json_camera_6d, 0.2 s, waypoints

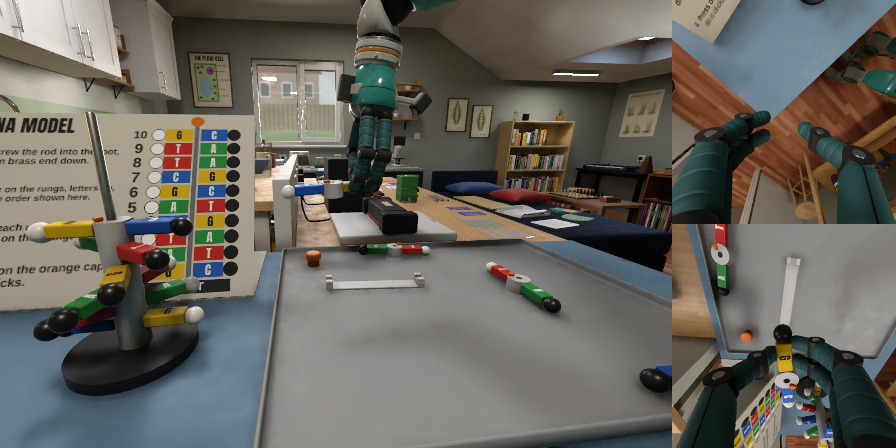R 33 -61 421, -13 96 23, 23 26 -94, 11, tips 0 -14 145, 12 14 146, -12 14 146. L -449 -98 78, 0 97 25, 75 17 -64, 30, tips 0 24 145, 12 -23 147, -12 -23 147. Base. Head -24 15. Camera 217, 0 -97 -26
{"right": {"position": [0.033, -0.061, 0.421], "rotation": [0.963, 0.071, 0.260, 0.234, 0.259, -0.937], "gripper": 0.011, "thumb": [0.000, -0.014, 0.145], "index": [0.012, 0.014, 0.146], "middle": [-0.012, 0.014, 0.146]}, "left": {"position": [-0.449, -0.098, 0.078], "rotation": [0.661, -0.188, 0.727, 0.750, 0.169, -0.639], "gripper": 0.030, "thumb": [0.000, 0.024, 0.145], "index": [0.012, -0.023, 0.147], "middle": [-0.012, -0.023, 0.147]}, "base": [0.000, 0.000, 0.000], "head": [-0.416, 0.262]}

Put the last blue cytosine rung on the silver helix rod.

{"right": {"position": [-0.006, -0.097, 0.382], "rotation": [0.897, 0.023, 0.441, 0.423, 0.242, -0.873], "gripper": 0.000, "thumb": [0.000, 0.009, 0.133], "index": [0.012, -0.005, 0.138], "middle": [-0.012, -0.004, 0.138]}, "left": {"position": [-0.450, -0.098, 0.078], "rotation": [0.661, -0.189, 0.726, 0.750, 0.170, -0.639], "gripper": 0.030, "thumb": [0.000, 0.024, 0.145], "index": [0.012, -0.023, 0.147], "middle": [-0.012, -0.023, 0.147]}, "base": [0.000, 0.000, 0.000], "head": [-0.415, 0.262]}
